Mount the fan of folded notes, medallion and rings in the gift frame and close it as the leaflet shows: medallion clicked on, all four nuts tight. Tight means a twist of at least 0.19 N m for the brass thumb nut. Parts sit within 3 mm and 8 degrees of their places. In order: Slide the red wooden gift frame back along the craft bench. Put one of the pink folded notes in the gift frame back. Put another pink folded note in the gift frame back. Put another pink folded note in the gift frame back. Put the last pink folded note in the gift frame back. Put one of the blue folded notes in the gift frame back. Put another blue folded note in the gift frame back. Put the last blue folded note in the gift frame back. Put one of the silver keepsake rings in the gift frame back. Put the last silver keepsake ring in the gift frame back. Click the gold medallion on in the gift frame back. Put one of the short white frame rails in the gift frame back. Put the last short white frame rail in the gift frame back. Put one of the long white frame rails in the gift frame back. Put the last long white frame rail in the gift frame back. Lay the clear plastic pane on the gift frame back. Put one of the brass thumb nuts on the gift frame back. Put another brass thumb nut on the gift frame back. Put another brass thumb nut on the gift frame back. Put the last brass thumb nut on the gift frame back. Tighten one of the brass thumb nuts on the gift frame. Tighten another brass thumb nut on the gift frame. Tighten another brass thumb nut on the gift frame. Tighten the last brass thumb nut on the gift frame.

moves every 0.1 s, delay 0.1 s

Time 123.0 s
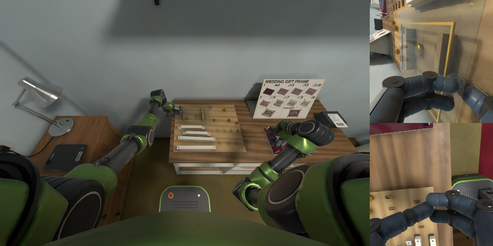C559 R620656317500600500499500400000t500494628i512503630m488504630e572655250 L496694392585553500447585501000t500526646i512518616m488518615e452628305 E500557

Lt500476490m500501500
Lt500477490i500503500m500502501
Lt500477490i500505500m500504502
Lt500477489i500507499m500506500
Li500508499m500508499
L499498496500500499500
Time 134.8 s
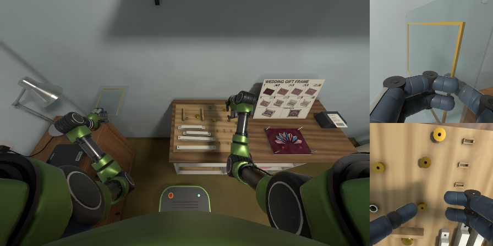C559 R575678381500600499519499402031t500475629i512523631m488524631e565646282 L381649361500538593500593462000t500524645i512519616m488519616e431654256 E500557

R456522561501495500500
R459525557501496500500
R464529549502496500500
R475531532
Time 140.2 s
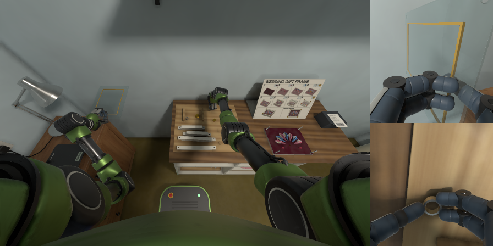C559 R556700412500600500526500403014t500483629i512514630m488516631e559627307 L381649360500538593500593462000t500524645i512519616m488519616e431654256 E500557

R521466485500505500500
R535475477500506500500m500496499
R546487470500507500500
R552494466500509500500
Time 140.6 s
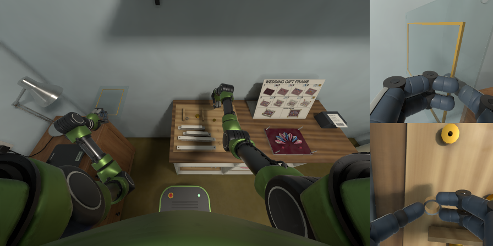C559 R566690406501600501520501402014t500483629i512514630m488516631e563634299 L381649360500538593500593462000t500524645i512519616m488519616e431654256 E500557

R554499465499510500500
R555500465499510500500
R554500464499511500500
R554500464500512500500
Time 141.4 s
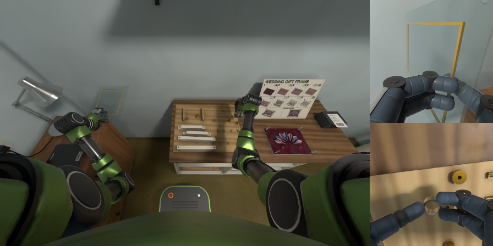C559 R604690383500600501493501400014t500483629i512514630m488516631e574645281 L381649361500538593500593462000t500524645i512519616m488519616e430654256 E500557

R554501465499514499500
R554501464499514499500
R554500465500514499500
R554500464500514500500
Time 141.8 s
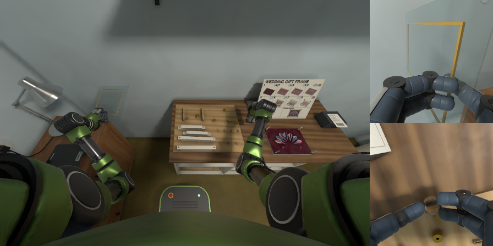C559 R623690371500600500476500403014t500483629i512514630m488515631e578647275 L381649361500538593500593462000t500524645i512519616m488519616e430654256 E500557

R554500464500514500500
R554500464500514500500
R554500465500513499500
R554500465500513499500
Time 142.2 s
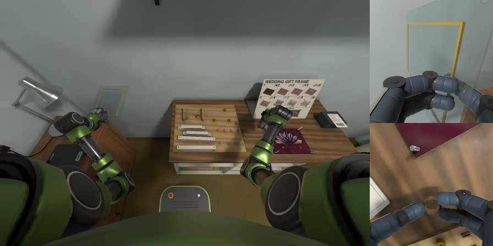C559 R642690359500600500460500408014t500483629i512514630m488515631e583647271 L381649361500538593500593462000t500524645i512519616m488519616e430654256 E500557

R554500465500513499500
R554500464500513500500
R554500464500512500500
R554500465500512500500
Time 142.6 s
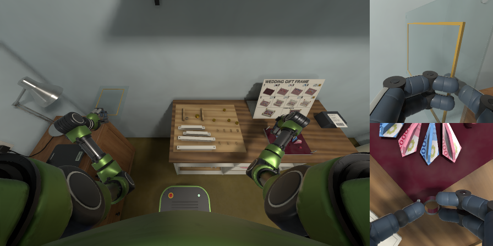C559 R661690347500600501446501416014t500483629i512514630m488515631e590646269 L381649361500538593500593462000t500524645i512519616m488519616e430654256 E500557

R554500465499511499500
R554500465499510499500
R554500465500509499500
R553500465500509500500
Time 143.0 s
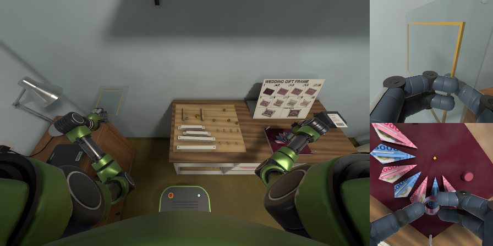C559 R680690336500600500436500423014t500483629i512514630m488515631e599642268 L381649361500538593500593462000t500524645i512519616m488519616e430654256 E500557

R552502465500508500500m500496497
R548505467500506500500
R536513475500504499500
R522518484
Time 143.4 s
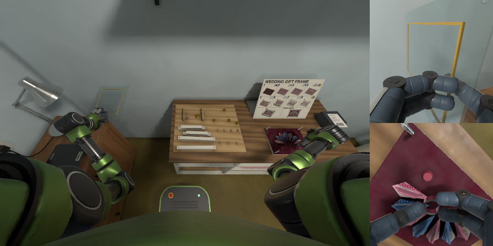C559 R697692325500600500430500429014t500483629i512514630m488515631e609636267 L381649361500538593500593462000t500524645i512519616m488519616e430654256 E500557

R509515492
R502508496
hold
hold
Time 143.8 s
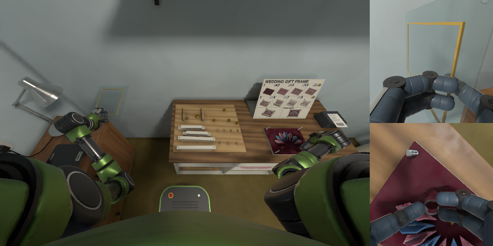C559 R700696323500600500430500429014t500483629i512514630m488515631e611635267 L381649361500538593500593462000t500524645i512519616m488519616e430654256 E500557

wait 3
R498499499
hold
R497499499
hold
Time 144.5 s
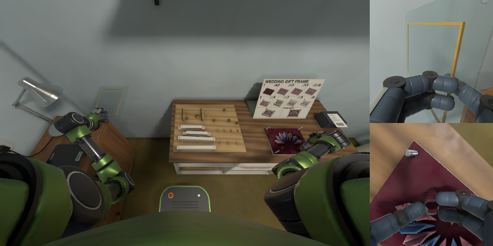C559 R699696324501600500430500429014t500483629i512514630m488515631e611635267 L381649361500538593500593462000t500524645i512519616m488519616e430654256 E500557

hold
hold
R499505499
R499511498
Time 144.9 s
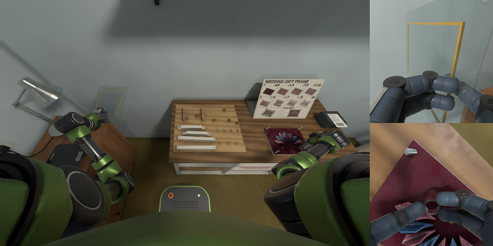C559 R699696324501600500430500429014t500483629i512514630m488515631e611635267 L381649361500538593500593462000t500524645i512519616m488519616e430654256 E500557

R499514498501500501500
R499515498
R499513499
R499511499
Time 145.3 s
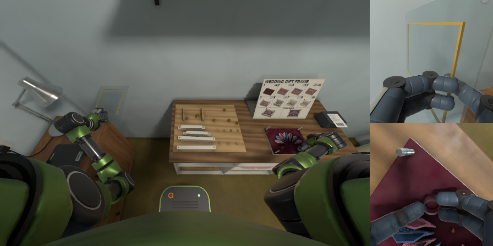C559 R699701324500600500430500429014t500483629i512514630m488515631e611635267 L381649361500538593500593462000t500524645i512519616m488519616e430654256 E500557

hold
R499502498500500499500
hold
R498500498
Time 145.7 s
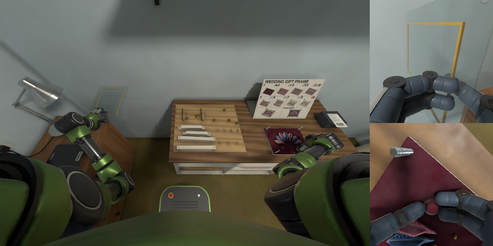C559 R699703324500600500430500429014t500483629i512514630m488515631e612635267 L381649361500538593500593462000t500524645i512519616m488519616e430654256 E500557

R498500499
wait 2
Rt500501499i500499499m500498499
Rt500499500i500499500m500499500
Rt500498500i500502500m500502500
Rt500497500i500503500m500503500
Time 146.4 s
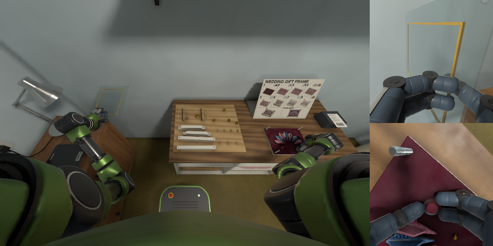C559 R699703324500600500430500429016t500482629i512514630m488516631e611635267 L381649361500538593500593462000t500524645i512519616m488519616e430654256 E500557

Rt500496500i500505500m500505500
Rt500495500i500507500m500506500
hold
Ri500504500
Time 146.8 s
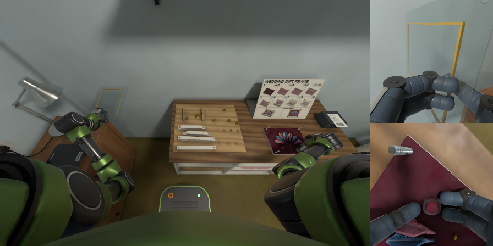C559 R699703324500600500430500429027t500477630i512521630m488522631e611635267 L381649361500538593500593462000t500524645i512519616m488519616e430654256 E500557

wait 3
R499499498
R499494498
R499485498
R499473499
